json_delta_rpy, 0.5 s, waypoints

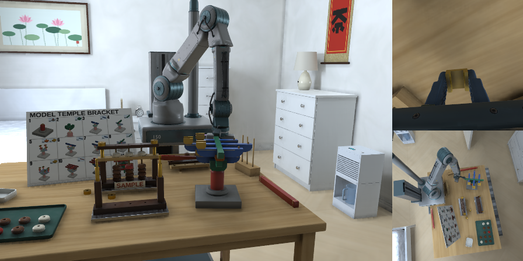R 355 165 826, 0 0 -100, -35 -94 0, 31. Base. Camera 1556 -215 1217, -95 22 -20, 23 97 1

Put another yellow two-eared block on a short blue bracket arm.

{"arm": {"position": {"x": 15.6, "y": -1.4, "z": 155.1}, "rotation": {"roll": 0.2, "pitch": -0.1, "yaw": -29.8}, "grip": 0.23}}
